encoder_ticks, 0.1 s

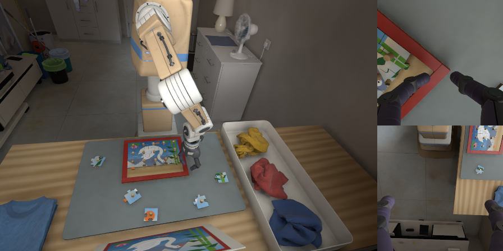R joints 164 -19 -132 71 7 84 147, 279 54 616, 0 0 -100, 0 100 0, 126, tips 0 -74 146, 0 74 147. L joints -41 80 -79 109 33 -23 27, -109 470 75, 0 0 -100, -69 72 0, 28, tips 0 23 146, 0 -22 147. Torso joints 668. Base. Camera 59 970 805, -21 -71 -68, -98 19 10
3914,1827,541,2861,2126,2998,3723,126,0,-74,146,0,74,147,1582,2960,1152,3283,2422,1781,2359,28,0,23,146,0,-22,147,668,0,0,2048

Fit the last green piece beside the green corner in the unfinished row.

3915,1826,541,2861,2126,2998,3723,126,0,-74,146,0,74,147,1532,2919,1124,3201,2496,1837,2354,28,0,22,147,0,-23,147,668,0,0,2048
